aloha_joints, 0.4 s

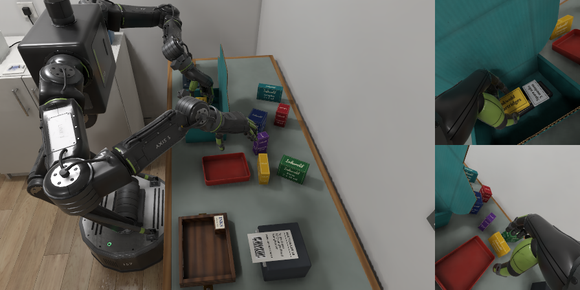R joints 69 76 -65 117 73 -51 19, 490 -284 172, 16 7 -98, 90 41 18, 72, tips 15 3 124, 21 90 125, 4 91 125, -13 91 122, -28 92 108. L joints 72 36 -87 126 37 -75 92, 414 19 80, -4 -26 -96, -99 11 1, 27, tips 16 -16 124, 15 -70 125, 6 -45 65, -10 -42 58, -21 -41 53. Torso joints 427. Base. Camera 369 -892 789, 8 69 -72, 99 -11 1
[1.249, 0.630, -1.522, 2.201, 0.654, -1.310, 1.608, 0.28, 0.016, -0.016, 0.124, 0.015, -0.070, 0.125, 0.006, -0.045, 0.065, -0.010, -0.042, 0.058, -0.021, -0.041, 0.053, 1.197, 1.325, -1.138, 2.036, 1.272, -0.883, 0.340, 0.75, 0.015, 0.003, 0.124, 0.021, 0.090, 0.125, 0.004, 0.091, 0.125, -0.013, 0.091, 0.122, -0.028, 0.092, 0.108, 0.427, 0.000, 0.000, 0.000]

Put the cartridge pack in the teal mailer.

[1.203, 0.624, -1.543, 2.163, 0.594, -1.271, 1.603, 0.12, 0.015, -0.021, 0.124, 0.015, -0.064, 0.124, 0.006, -0.045, 0.064, -0.010, -0.042, 0.057, -0.021, -0.042, 0.052, 1.197, 1.325, -1.138, 2.035, 1.273, -0.882, 0.339, 0.75, 0.015, 0.003, 0.124, 0.021, 0.091, 0.125, 0.004, 0.091, 0.125, -0.013, 0.091, 0.122, -0.028, 0.092, 0.108, 0.427, 0.000, 0.000, 0.000]
